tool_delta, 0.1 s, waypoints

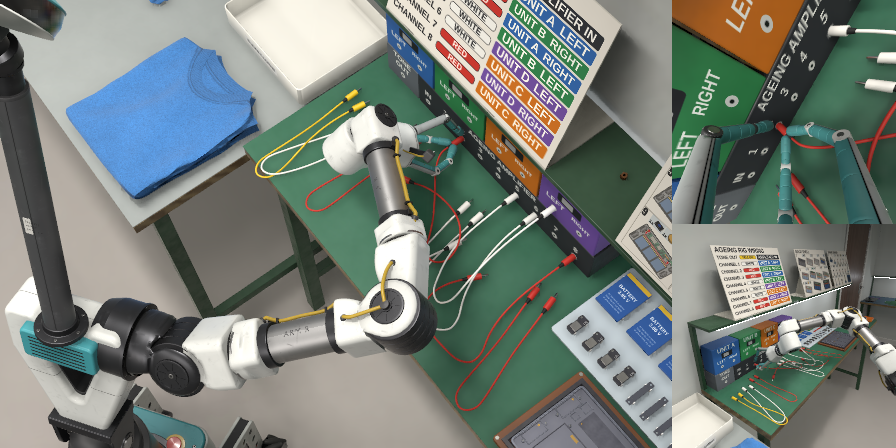R 71 1791 1096, 63 66 41, -55 75 -36, 16, tips 0 -25 199, 8 6 198, -6 7 198. Base. Camera 1829, -8 89 46, 100 9 0

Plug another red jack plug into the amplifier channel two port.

R500503501500500500499t500499500i483493494m515492494 B500500500
